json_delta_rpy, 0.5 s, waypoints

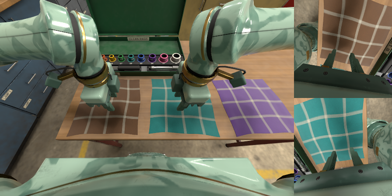R 343 -110 89, 0 0 -100, -100 0 0, 42. L 345 120 85, 0 1 -100, 100 0 0, 43. Base. Head 0 60. Camera 188 0 382, 50 0 -87, 0 -100 0

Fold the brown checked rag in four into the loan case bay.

{"right": {"position": {"x": 0.2, "y": -0.2, "z": -0.2}, "rotation": {"roll": 0.0, "pitch": -0.1, "yaw": 0.0}, "grip": 0.37}, "left": {"position": {"x": -0.2, "y": 0.1, "z": 0.5}, "rotation": {"roll": 0.0, "pitch": -0.1, "yaw": 0.2}, "grip": 0.36}, "base": {"forward": -1.6, "left": 2.6, "turn_left": 0.0}}
